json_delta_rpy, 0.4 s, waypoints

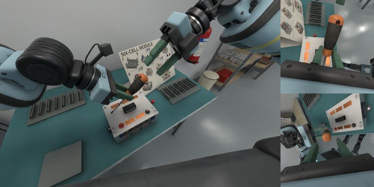R 431 -99 323, -15 69 -71, 15 -69 -71, 55. L 415 -7 234, 14 -69 -71, -98 -21 1, 26. Base. Head -9 47. Camera 188 -16 477, 67 -10 -73, -15 -99 0

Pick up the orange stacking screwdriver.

{"right": {"position": {"x": -2.4, "y": 3.8, "z": 1.5}, "rotation": {"roll": -0.2, "pitch": -0.1, "yaw": 0.0}}, "left": {"position": {"x": -1.9, "y": 3.6, "z": 1.2}, "rotation": {"roll": -0.3, "pitch": -0.2, "yaw": 0.1}, "grip": 0.00}, "base": {"forward": -33.0, "left": 47.1, "turn_left": 7.3}, "head": {"pan": 0.1, "tilt": 0.0}}
